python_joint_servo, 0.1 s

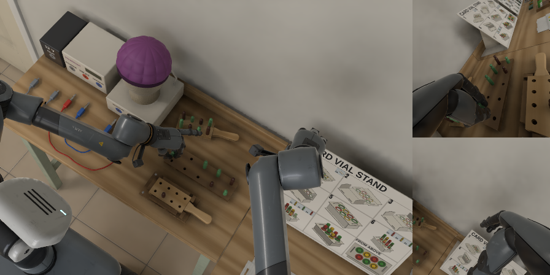R joints 7 126 17 118 110 -61 39, 520 -312 467, 0 0 -100, 100 0 0, 96, tips 17 -13 122, 29 106 123, 6 107 125, -18 107 121. L joints 53 52 -81 114 32 -41 49, 518 -3 73, 4 -7 -100, -71 70 -7, 1, tips 23 -39 123, 24 -59 126, 6 -55 125, -22 -144 97. Torso joints 706. Camera 34 -280 1439, 39 14 -91, 53 -85 9
right.servo_j([0.114, 2.199, 0.293, 2.054, 1.921, -1.070, 0.684])
right.gripper.move(0.096)
right.move_thumb(0.017, -0.013, 0.122)
right.move_index(0.029, 0.106, 0.123)
right.move_middle(0.006, 0.107, 0.125)
right.move_ring(-0.018, 0.107, 0.121)
left.servo_j([0.931, 0.906, -1.412, 1.993, 0.550, -0.712, 0.858])
left.gripper.move(0.001)
left.move_thumb(0.023, -0.039, 0.123)
left.move_index(0.024, -0.059, 0.126)
left.move_middle(0.006, -0.055, 0.125)
left.move_ring(-0.022, -0.144, 0.097)
torso.move(0.706)

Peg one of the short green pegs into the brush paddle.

left.servo_j([0.937, 0.911, -1.410, 2.000, 0.561, -0.716, 0.855])
left.gripper.move(0.000)
left.move_thumb(0.022, -0.048, 0.120)
left.move_index(0.025, -0.055, 0.125)
left.move_middle(0.006, -0.050, 0.122)
left.move_ring(-0.022, -0.143, 0.098)
